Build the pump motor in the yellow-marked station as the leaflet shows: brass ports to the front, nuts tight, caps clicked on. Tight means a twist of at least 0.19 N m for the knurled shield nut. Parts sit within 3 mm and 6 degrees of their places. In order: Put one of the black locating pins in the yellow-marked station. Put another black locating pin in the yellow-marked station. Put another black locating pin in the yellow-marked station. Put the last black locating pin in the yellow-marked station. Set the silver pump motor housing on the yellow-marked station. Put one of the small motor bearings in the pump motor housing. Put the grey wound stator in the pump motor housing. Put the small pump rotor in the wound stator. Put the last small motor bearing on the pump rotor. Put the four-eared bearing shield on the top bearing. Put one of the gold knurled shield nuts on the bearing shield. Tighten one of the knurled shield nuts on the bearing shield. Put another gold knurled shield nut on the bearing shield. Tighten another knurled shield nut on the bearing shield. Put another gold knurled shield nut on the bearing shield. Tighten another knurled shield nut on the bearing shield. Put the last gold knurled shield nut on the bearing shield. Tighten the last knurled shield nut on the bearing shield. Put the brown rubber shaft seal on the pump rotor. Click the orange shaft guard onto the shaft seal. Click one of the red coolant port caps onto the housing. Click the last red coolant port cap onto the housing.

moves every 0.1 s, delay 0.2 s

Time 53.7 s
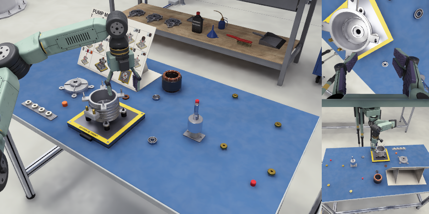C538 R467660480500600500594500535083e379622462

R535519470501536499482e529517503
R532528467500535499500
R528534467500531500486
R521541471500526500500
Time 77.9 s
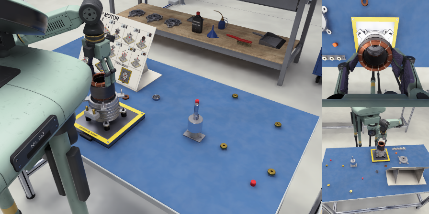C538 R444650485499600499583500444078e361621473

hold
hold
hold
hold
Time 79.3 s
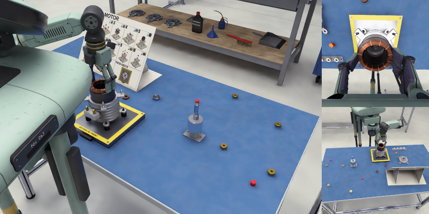C538 R444657485499600499583500444078e359624474

R499500499
R499500500
R500500500
R500500500
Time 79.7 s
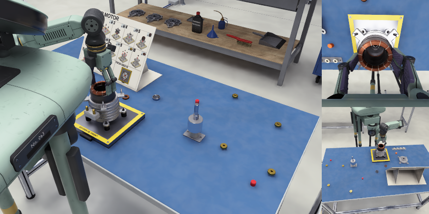C538 R444660485499600499583500444078e359625474

R500500499
R499499499
R500499499
R500500499
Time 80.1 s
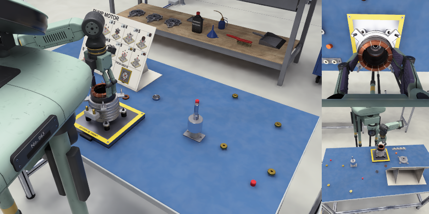C538 R444662485499600499583500444078e359626474

R500500499
R500500500
R500500500
R500500499
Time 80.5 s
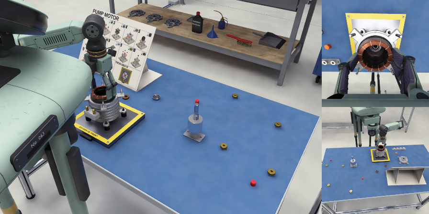C538 R444664485499600499583500444078e358627474

R499500499
R499500500
R500499500
R500494499
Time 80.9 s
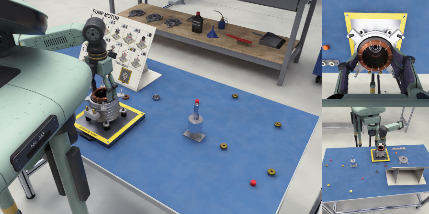C538 R444667485499600499583500444078e358628474

hold
hold
hold
hold
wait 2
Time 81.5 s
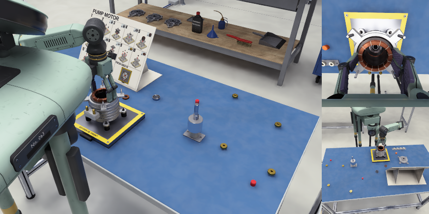C538 R444667485499600499583500444078e358628474

R500500500500500500514
hold
hold
hold
hold
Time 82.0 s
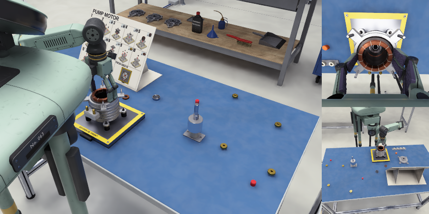C538 R444667485499600499583500444089e358628474

hold
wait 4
R500492500
R502484499500500500495
R513477497
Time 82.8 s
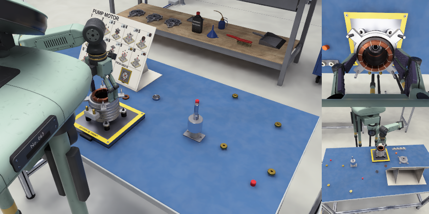C538 R444667485499600499583500444092e358628474

R526476494500501500488
R539479491
R547484489500500500489
R551488488e549482523
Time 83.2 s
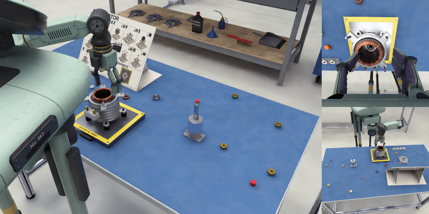C538 R454657483499600499582500443080e367619478

R554491487501500499488e554491527
R553494487e556500528
R552495487500500499488e557501523
R554497487e558499517
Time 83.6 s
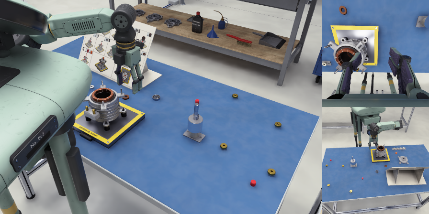C538 R475653478499600500583501444065e388614488

R554498487500500499488e560504515
R553499487e558503510
R555500487500501499488e557498503
R554502488e552494496
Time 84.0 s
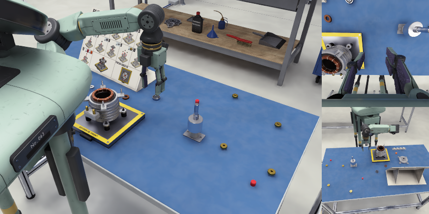C538 R494652474499600499583500444050e407614493

R552502488501500499488e553501496
R551504488e551505495
R548506489501500499494e546505493
R535507492
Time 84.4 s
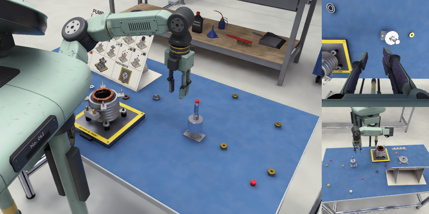C538 R516652468499600500582501443035e430613493

R522507495
R510505499
hold
hold
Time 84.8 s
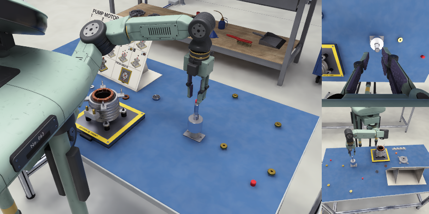C538 R530655465499600500582501443032e446615491

R500500500500500499500
hold
hold
hold
